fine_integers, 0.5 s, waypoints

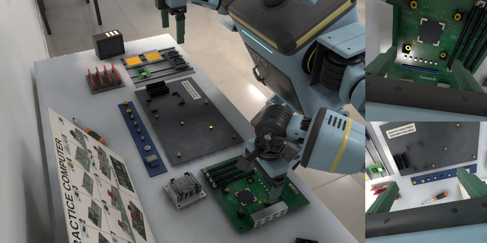R 423 -87 318, 0 0 -100, 0 100 0, 110. L 359 348 62, 0 -1 -100, 0 -100 1, 103. Base. Camera 739 734 732, -29 -69 -66, -92 40 -2
42329,-8706,31798,32,31412,17,11000,35935,34767,6174,31365,12,5,10293,0,0,0

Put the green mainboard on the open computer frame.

42328,-8704,31801,28,31411,19,11000,35917,34732,3194,31369,8,32,10166,-9,-5,1
